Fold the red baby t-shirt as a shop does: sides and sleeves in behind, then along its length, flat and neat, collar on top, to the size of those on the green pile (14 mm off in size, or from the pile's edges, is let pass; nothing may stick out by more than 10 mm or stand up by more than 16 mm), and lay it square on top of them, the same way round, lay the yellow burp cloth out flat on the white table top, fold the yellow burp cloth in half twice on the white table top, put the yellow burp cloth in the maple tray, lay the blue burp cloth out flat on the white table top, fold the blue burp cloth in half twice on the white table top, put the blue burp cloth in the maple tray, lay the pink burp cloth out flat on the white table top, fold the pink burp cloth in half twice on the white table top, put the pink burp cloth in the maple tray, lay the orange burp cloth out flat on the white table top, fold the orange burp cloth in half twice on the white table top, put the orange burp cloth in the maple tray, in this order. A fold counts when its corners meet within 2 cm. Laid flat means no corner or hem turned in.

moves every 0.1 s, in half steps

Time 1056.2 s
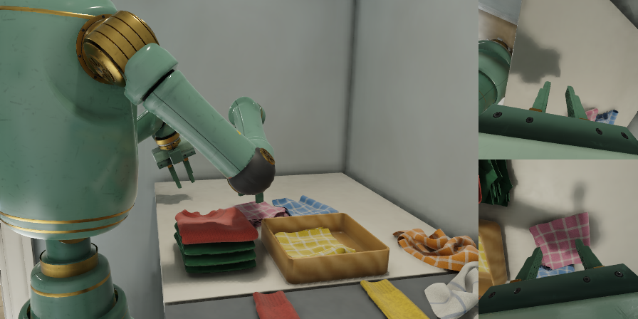C513 R508589519506600501442502581065e506551447 L462591554529594520590466529030e382574548

R503498497502492501500
R505496497502486501500
R508496496502482501500
R511498496503480500500
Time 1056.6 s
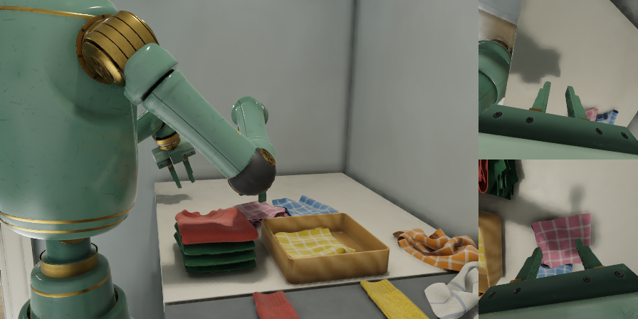C513 R509589518504600503433500574065e506551446 L462591554529594520590466529030e382574548

R511498496503480500500
R510498495503478500500
R511498496504474501500
R514498496504472501496
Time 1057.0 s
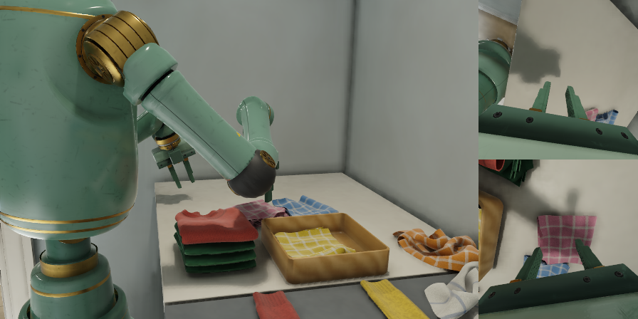C513 R512589517503600507420498560065e506551444 L462591554529594520590466529030e382574548

R515498494504472501500
R515496494504472501500e495506490
R515496497504472501500
R515498497504470498500
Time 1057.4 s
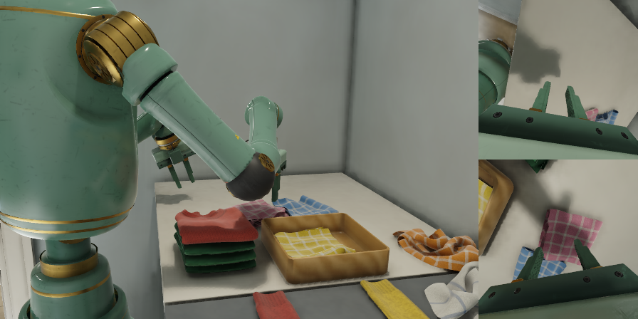C513 R516588516500599511409496541061e505552442 L462591554529594520590466529030e382574548

R517500499504468498500
R518500500504468501500
R517500501504468501500
R517498501506468500496
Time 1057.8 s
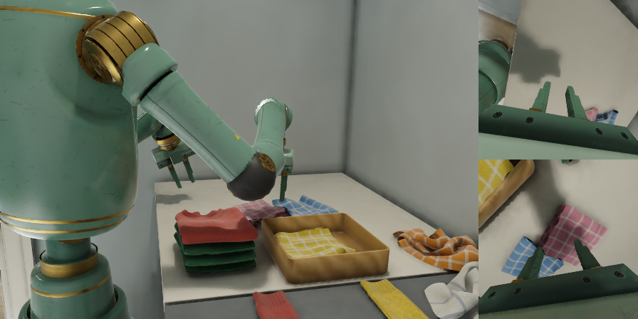C513 R520588516497599514402495517061e505552441 L462591554529594520590466529030e382574548

R517500504507468498500
R519502506508470496500
R517504504508470496500e492508501
R519506503507470498500
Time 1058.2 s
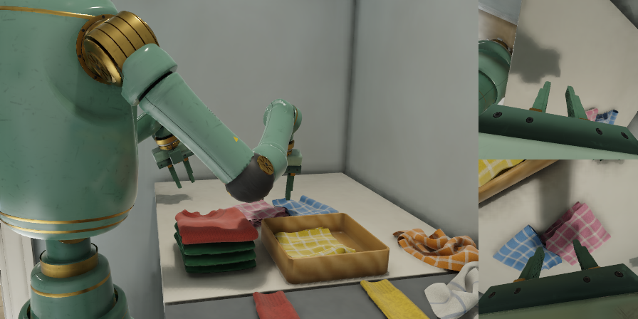C513 R524589517495598519400496492057e505553441 L462591554529594520590466529030e382574548

R519508503507470498500
R519506503508472496500
R516508503508474496500
R516508503507474498500
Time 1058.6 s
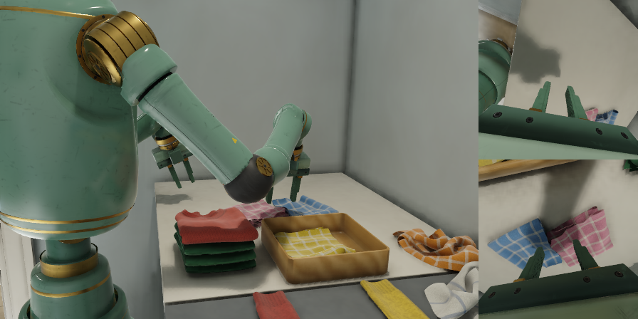C513 R528591518492597523404499471057e504553441 L462591554529594520590466529030e382574548

R516508503507474498500
R517508504507476498500
R516508503505480497500
R513508503505482497496
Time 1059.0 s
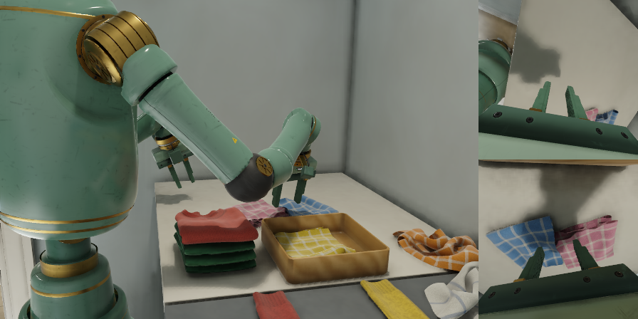C513 R532593519489596525411502455056e504553442 L462591554529594520590466529030e382574548

R512508502504482498500
R510506501503484500500
R506502502503492500500
hold
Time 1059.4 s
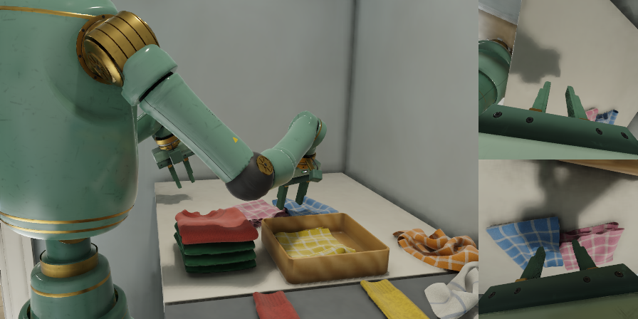C513 R533594519487596527415503447053e504553443 L462591554529594520590466529030e382574548

hold
hold
R500502497
R500506500
R500510500
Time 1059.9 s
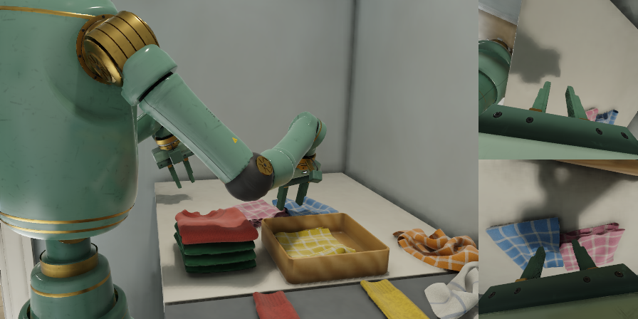C513 R533595519487596527415504447053e504553443 L462591554529594520590466529030e382574548

R502510501
R502510501
R500510500
R500510500e492508504
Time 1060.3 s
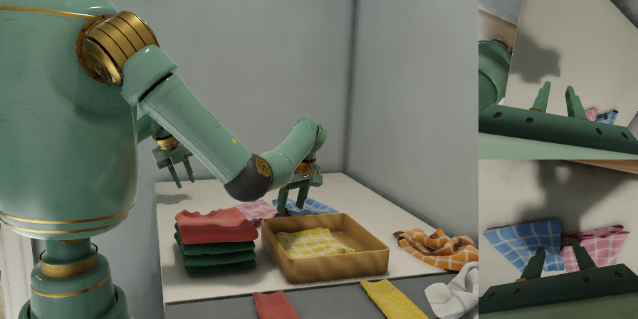C513 R534598520487596527415503447053e504553444 L462591554529594520590466529030e382574548

R500508500
R499508502
R499510502
R500512500
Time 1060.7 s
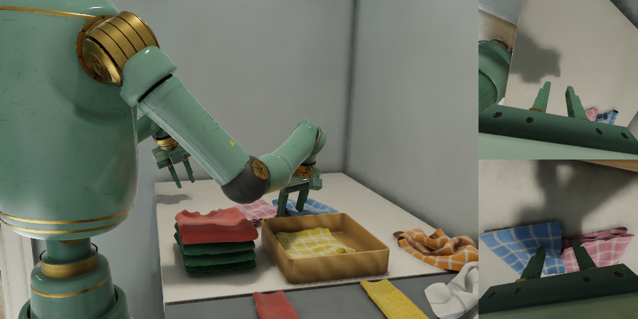C513 R534600520487596527415503447053e502555444 L462591554529594520590466529030e383574548

R500510500
R498510499
R498510499
R500508500
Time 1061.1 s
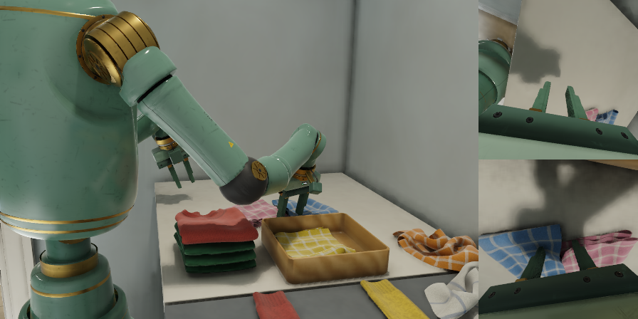C513 R534602520487596527415504447053e502555445 L462591554529594520590466529030e383574548

R500498500
hold
hold
R498500499
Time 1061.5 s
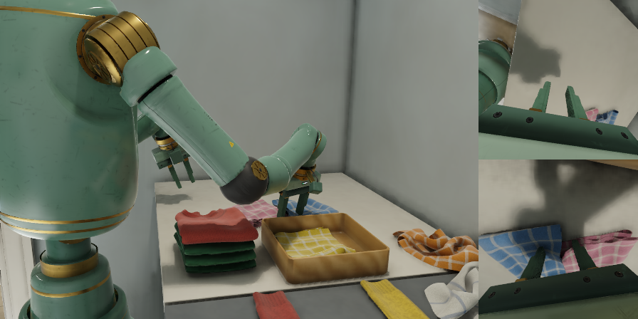C513 R534602520487596526415503447053e502555445 L462591554529594520590466529030e383574548

hold
hold
R502500501500500500503
R502500501500500500494
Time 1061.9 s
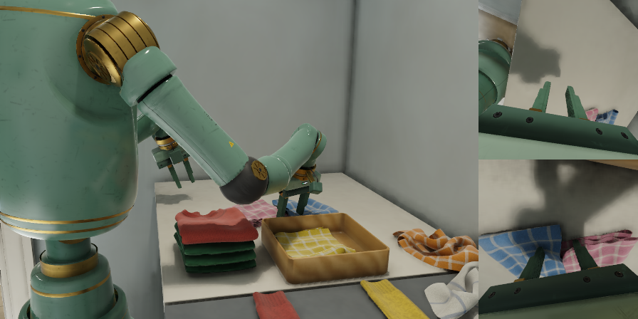C513 R534602520487596527415503447051e502555445 L462591554529594520590466529030e383574548

R503500503
R503498503501500498496
R503498503
R504500501500500500497
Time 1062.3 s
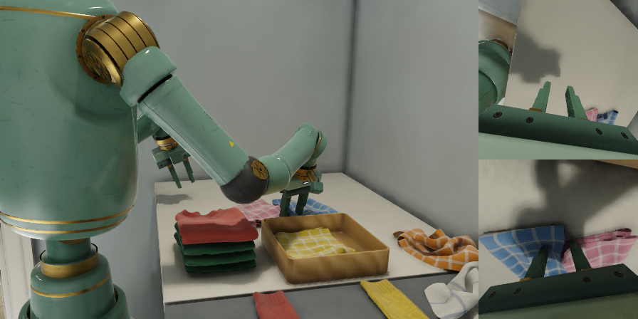C513 R535602520488596527415504447043e502555445 L462591554529594520590466529030e383574548

R503498503
R503498503
hold
hold
hold
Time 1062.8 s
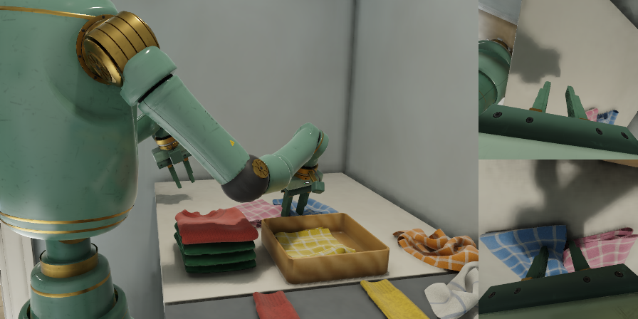C513 R535602521487596527415504447040e502554446 L462591554529594520590466529030e383574548

R498476499500500497500
R497454497501502493504
R488450495501504483500
R472460492502506476500
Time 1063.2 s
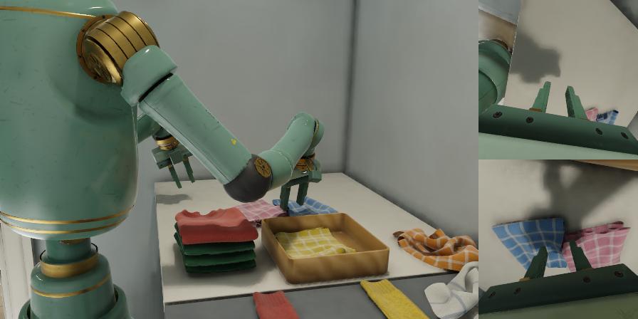C513 R534594520495596527415510448044e503554442 L462591554529594520590466529030e383574548

R453470487503506471500
R440480481503506469506
R434488479504506474500e464526459
R439494480504506480500e463524469
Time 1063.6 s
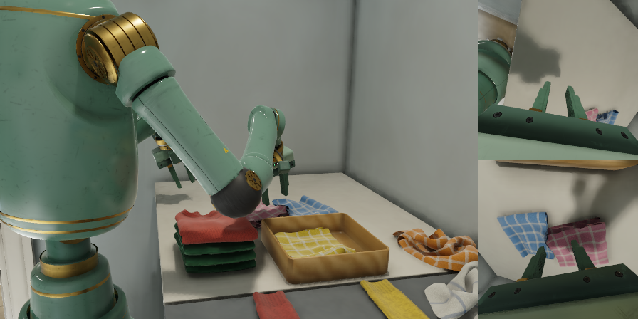C513 R522589517517594530417530453050e497558433 L462591554529594520590466529030e383574548

R463498487500502487500
R488500495
R498502499500500500500
R500500500
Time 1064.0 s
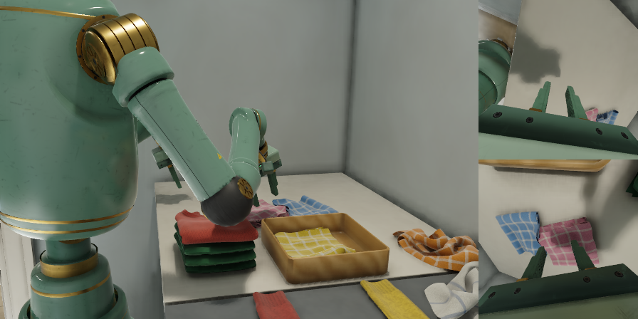C513 R518589515523593530418535454050e495560430 L462591554529594520590466529030e383574548

hold
hold
hold
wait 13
R508500509492500506500
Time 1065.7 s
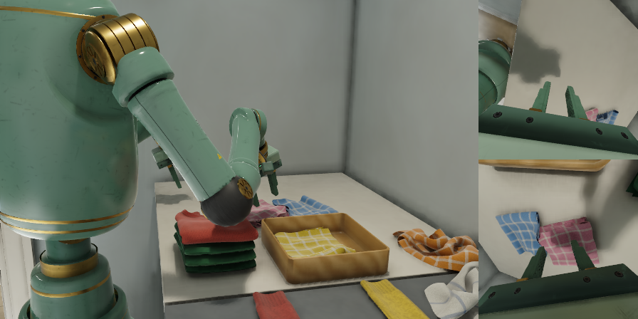C513 R518589515523593530418535454050e495560430 L462591554529594520590466529030e383574548

R519500521487500512500
R525500529483498517500
R528502532480498517500
R530506533479498519500
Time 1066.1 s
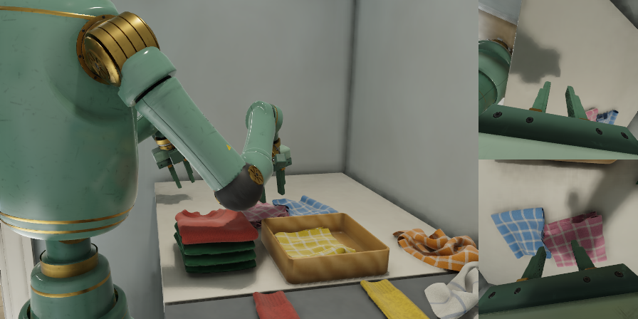C513 R523589521511598518415519450050e501556443 L462591554529594520590466529030e383574548

R533512533479496519506
R529520530481496516500
R522524524487498512500
R511516512
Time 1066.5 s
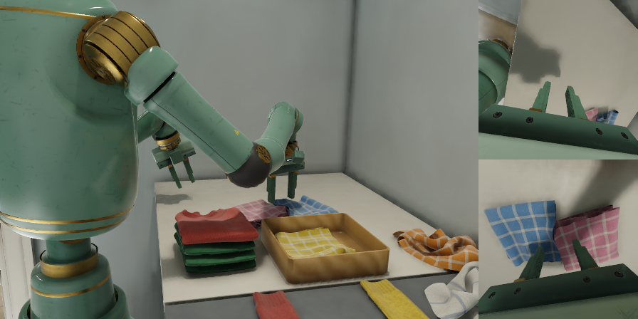C513 R529594527498600504415500447056e504550459 L462591554529594520590466529030e383574548

hold
R498500499498500499500
hold
hold
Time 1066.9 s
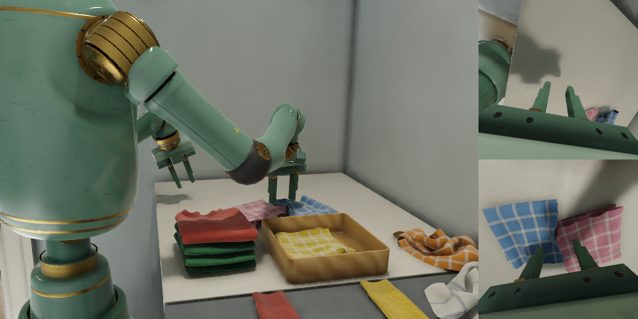C513 R530594528497600503415499447056e504550460 L462591554529594520590466529030e383574548

R500500500
R498510499503500500500
R498520499
R498528499
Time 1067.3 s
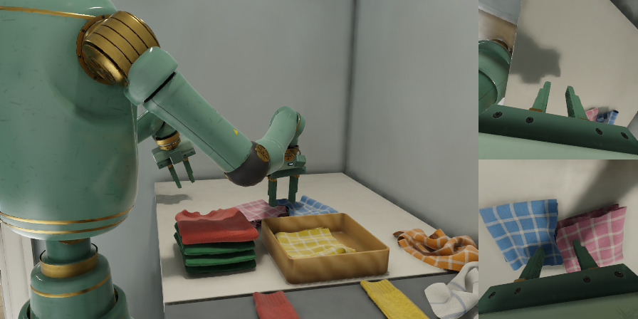C513 R530597528498600504415500447056e503551459 L462591554529594520590466529030e383574548

R498532499
R500530500
R500524500501500498500
R498516499
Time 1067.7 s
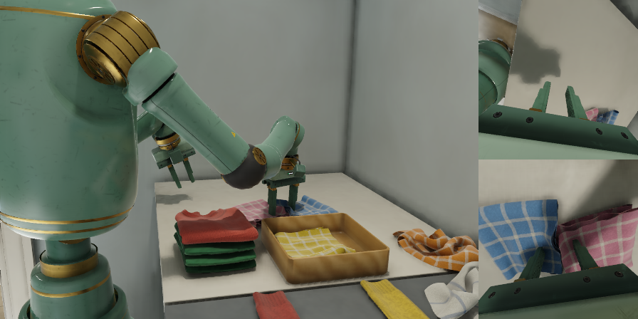C513 R530602528498600504415500447056e502552459 L462591554530594520589466529030e383574548

hold
R498508499
R500506497
hold
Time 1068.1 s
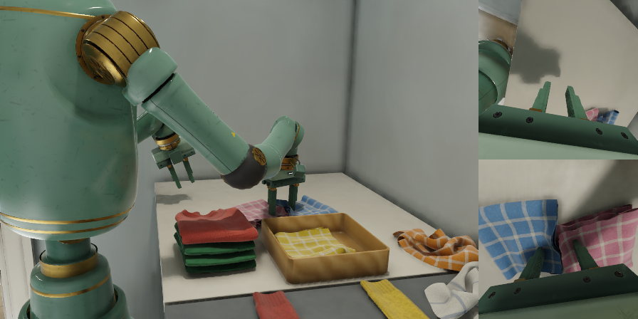C513 R530602528498600504415500447056e502552459 L462591554529594520590466529030e383574548

R498504499
hold
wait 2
R500504497500500500496
hold
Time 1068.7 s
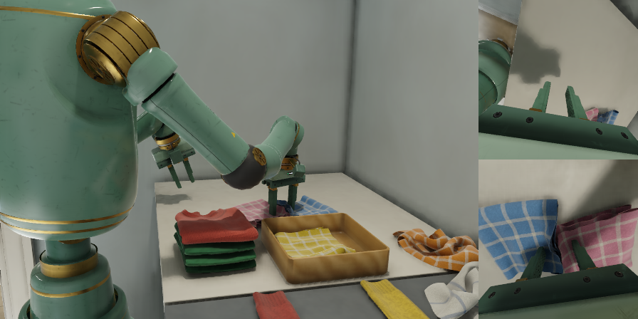C513 R529602528498600504415500447052e502552459 L462591554529594520590466529030e383574548

R498504499500500500496
hold
R498504499500500500496
hold
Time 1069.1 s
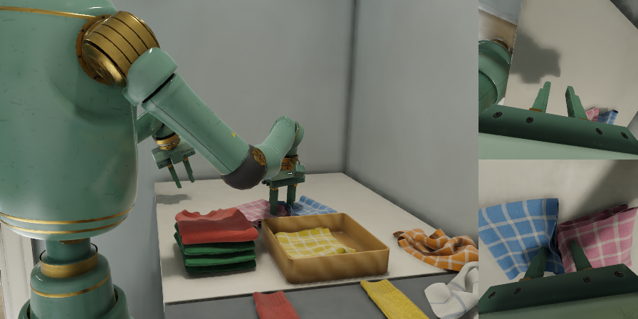C513 R529602528498600504416501446045e502552459 L462591554529594520590466529030e383574548

R500504497500500500496
hold
R500506497500502500495
hold
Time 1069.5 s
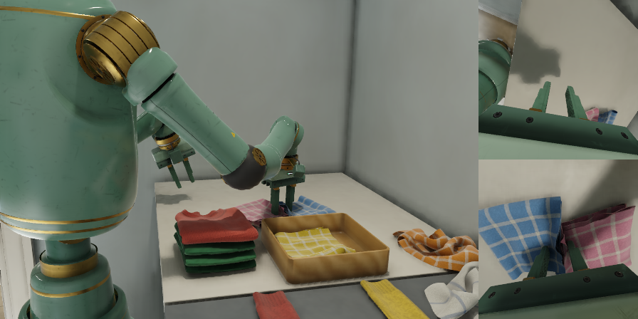C513 R529602528498600504415501447036e502552459 L462591554530594520589466529030e383574548

R498504499500500500496
hold
R500506497500500500496
hold
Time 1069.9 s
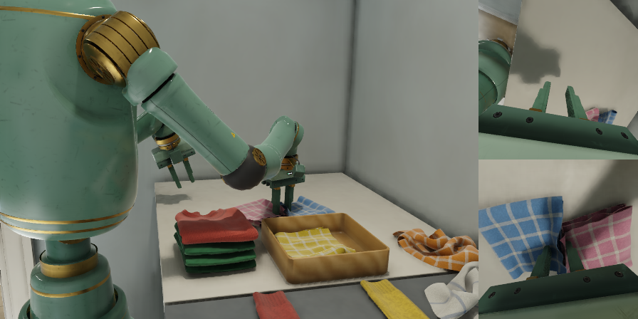C513 R529602528498600505415501447029e502553459 L462591554529594520590466529030e383574548

R500504497499500502495
hold
R498506499500500500496
hold
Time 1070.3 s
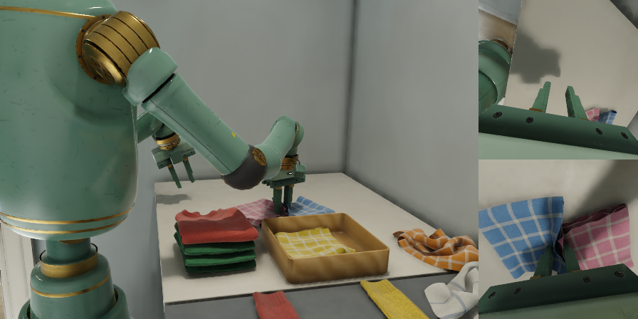C513 R530602528498600505415501447021e502552459 L462591554529594520590466529030e383574548

R498504499500500500495
hold
R500506497499500502495
hold
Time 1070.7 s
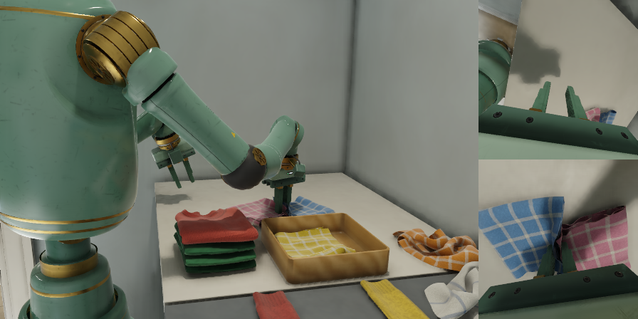C513 R530602528498600505415501447014e502552459 L462591554529594520590466529030e383574548

R497506497499500502495
R497504497
R500506497500502500496
R500506497
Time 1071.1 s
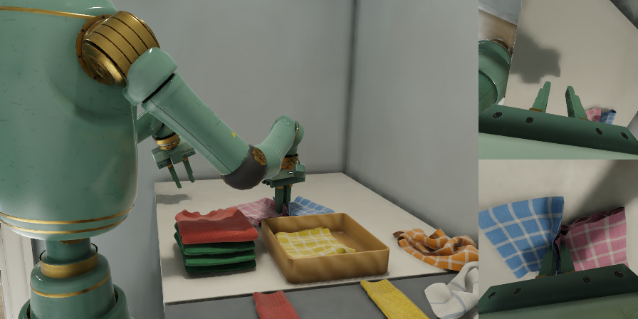C513 R530602528499600505415501447010e502552459 L462591554529594520590466529030e383574548

hold
hold
R500504497
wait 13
R500506497
hold
hold
hold
hold
R500504497
hold
hold
hold
hold
hold
hold
R500506497
hold
hold
hold
R500504497
hold
hold
hold
hold
hold
hold
R500506497
hold
hold
hold
R500504497
hold
hold
hold
hold
R500506497499500502490
hold
hold
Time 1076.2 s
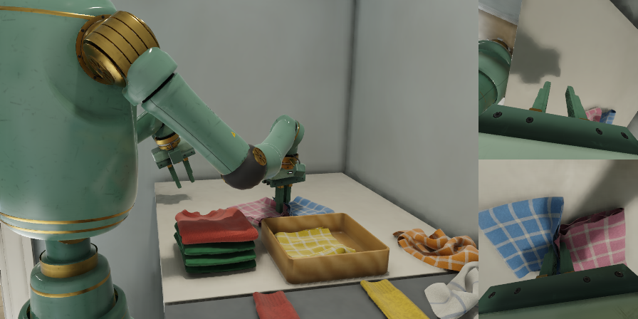C513 R530602528498600505415501447008e502552459 L462591554530594520589466529030e383574548

R498506496
hold
hold
R500504497
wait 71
R498496496
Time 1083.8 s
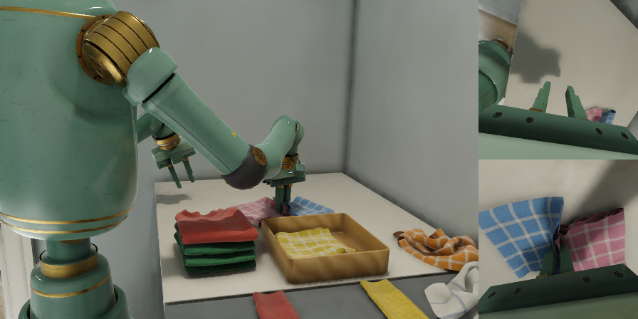C513 R530601528498600505415501447008e502552459 L462591554529594520590466529030e383574548

R498484496497500500500
R498474499
R498468499
R501462498
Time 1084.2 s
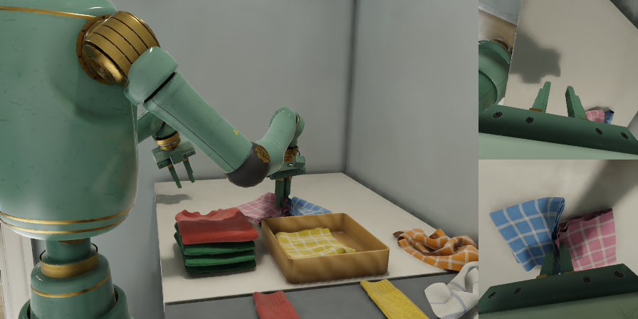C513 R529595527498600504415500447008e504551459 L462591554529594520590466529030e383574548

R501460498
R501458498500502497500
R500454500
R501454498501502498500
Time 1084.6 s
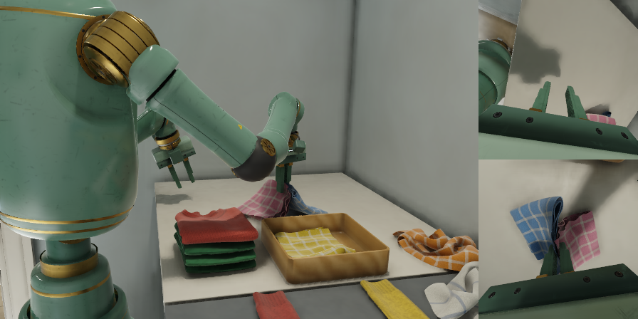C513 R530586527500600504415502448008e507548458 L462591554529594520590466529030e383574548

R503454497501502498500
R503454497503502497500
R498454499
R500456497501502498500e514480499
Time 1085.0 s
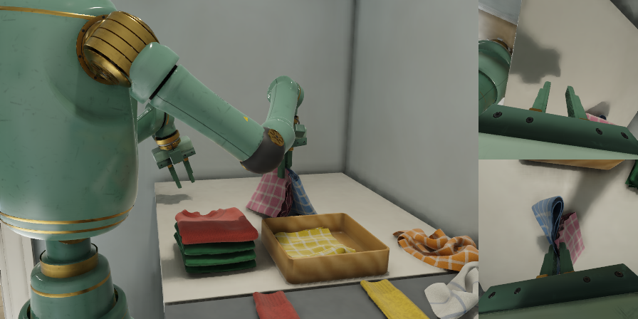C513 R530576527502600506414505449008e511543457 L462591554529594520590466529030e383574548

R502458494500502497500
R502460494500502497500e523470491
R504462493501502498500e529462485
R505464491
